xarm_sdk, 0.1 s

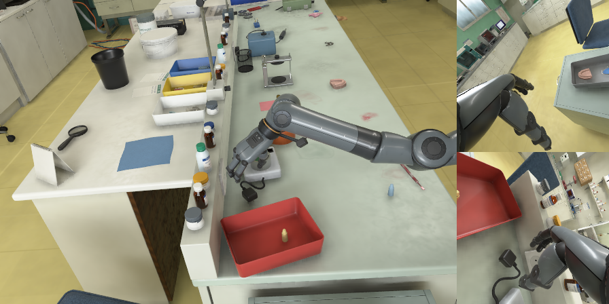R 536 -793 117, -7 -38 -92, 98 -20 1, 67, tips 17 5 124, 27 89 125, 6 88 125, -13 40 67. L 606 -14 260, 0 0 -100, -100 0 0, 96, tips 17 13 122, 29 -106 123, 6 -107 125, -18 -107 121. Camera 1103 -118 792, -50 -66 -56, -73 67 -14
right.set_servo_cartesian([535.9, -792.9, 116.7, 179.7, 22.7, 78.2])
right.set_gripper_position(592)
right.move_thumb(16.9, 5.4, 123.8)
right.move_index(27.4, 89.0, 125.1)
right.move_middle(5.6, 88.5, 124.5)
right.move_ring(-13.1, 40.3, 66.7)
left.set_servo_cartesian([606.4, -13.8, 259.6, 180.0, 0.0, -90.0])
left.set_gripper_position(850)
left.move_thumb(16.8, 12.6, 122.0)
left.move_index(29.1, -106.0, 123.5)
left.move_middle(5.6, -106.9, 124.6)
left.move_ring(-18.0, -107.0, 121.0)

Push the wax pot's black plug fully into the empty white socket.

right.set_servo_cartesian([535.6, -792.8, 116.0, 179.5, 22.5, 78.1])
right.set_gripper_position(555)
right.move_thumb(16.9, 12.4, 123.3)
right.move_index(27.4, 86.5, 124.9)
right.move_middle(5.6, 84.3, 124.0)
right.move_ring(-13.1, 40.3, 65.9)
left.set_servo_cartesian([606.4, -13.7, 259.6, 180.0, 0.0, -90.0])
